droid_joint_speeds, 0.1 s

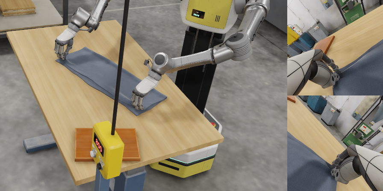R joints -26 67 5 109 34 -44 47, 441 -664 28, 8 -3 -100, 92 -39 9, 0, tips 19 51 131, 25 64 136, 7 61 135, -11 55 132. L joints 82 13 -102 81 37 -51 91, 662 -172 31, 3 -1 -100, -92 39 -4, 0, tips 19 -50 132, 27 -63 137, 3 -59 136, -11 -52 132. Torso joints 728. Camera 2057 150 1143, -79 -17 -59, -30 95 13

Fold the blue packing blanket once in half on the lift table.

[0.00, 0.00, 0.00, 0.00, 0.00, 0.00, 0.00, 1.00, 0.000, 0.000, 0.000, 0.000, 0.000, 0.000, 0.000, 0.000, 0.000, 0.000, 0.000, 0.000, 0.00, 0.00, 0.00, 0.00, 0.00, 0.00, 0.00, 1.00, 0.000, 0.000, 0.000, 0.000, 0.000, 0.000, 0.000, 0.000, 0.000, 0.000, 0.000, 0.000, 0.000]
